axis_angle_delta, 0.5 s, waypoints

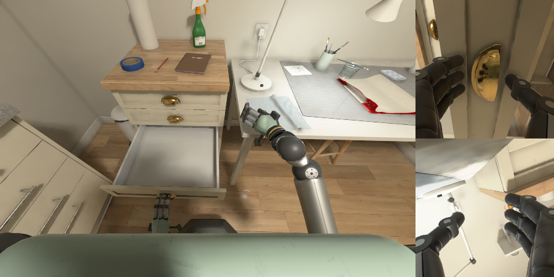R 586 -196 818, 95 25 -17, -20 95 26, 55, tips 0 -38 145, 23 35 147, 0 35 147, -23 35 147. L 308 203 493, 100 -2 0, 0 1 -100, 55, tips 0 37 144, 23 -35 146, 0 -36 146, -23 -35 147. Base. Head 0 52. Camera 126 0 1214, 62 0 -79, 0 -100 0

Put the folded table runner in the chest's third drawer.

right position: 0.0 0.0 0.0; gripper: 5.6; thumb: 0.0 0.0 0.0; index: 0.0 0.0 0.0; middle: 0.0 0.1 -0.1; ring: 0.0 0.1 -0.1
left position: -2.6 0.0 6.2; gripper: 5.5; thumb: 0.0 0.0 0.0; index: 0.0 0.0 0.0; middle: 0.0 0.0 0.0; ring: 0.0 0.0 0.0
base: 0.0 0.0 0.0
head: -0.1 0.0
